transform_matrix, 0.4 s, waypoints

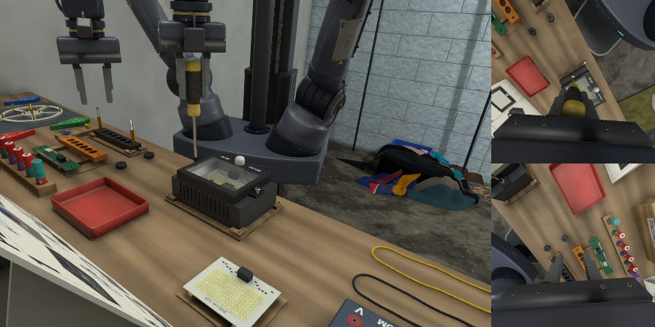R 424 -231 972, 1 0 -100, 72 -69 0, 39. L 430 2 1014, 0 0 -100, -56 83 0, 29. Base. Camera 978 285 1163, -86 -27 -43, -32 94 5
right matrix: 0.691 0.723 0.008 0.424 0.723 -0.691 0.004 -0.231 0.008 0.003 -1.000 0.972; gripper: 0.039
left matrix: -0.827 -0.562 0.000 0.430 -0.562 0.827 0.005 0.002 -0.003 0.004 -1.000 1.014; gripper: 0.029
base: 0.000 0.000 0.000

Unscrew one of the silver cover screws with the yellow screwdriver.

left matrix: -0.041 -0.999 -0.006 0.431 -0.999 0.041 0.002 0.002 -0.001 0.006 -1.000 1.012; gripper: 0.000
